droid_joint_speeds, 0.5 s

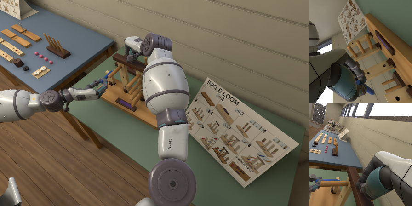R joints 132 -7 -78 51 116 -54 -21, 800 413 1082, -11 34 -94, 24 92 31, 0, tips 16 61 149, 26 67 156, 9 56 79. L joints 140 105 -115 132 -18 -18 16, 658 503 955, 88 45 -12, -46 89 -6, 6, tips 22 -43 153, 34 -67 154, 9 -71 155. Torso joints 282. Base. Camera 479 -179 1637, 36 46 -81, 77 -64 -3

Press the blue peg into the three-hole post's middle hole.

[0.00, 0.00, 0.00, -0.01, 0.00, 0.00, 0.00, 1.00, 0.000, 0.000, 0.000, 0.000, 0.000, 0.000, 0.000, 0.000, 0.000, 0.34, -0.06, -0.49, 0.00, -0.94, 0.14, 0.57, 1.00, -0.002, 0.003, 0.000, 0.000, 0.000, 0.000, -0.001, 0.002, -0.002, -0.002, 0.000, 0.000, 0.000]
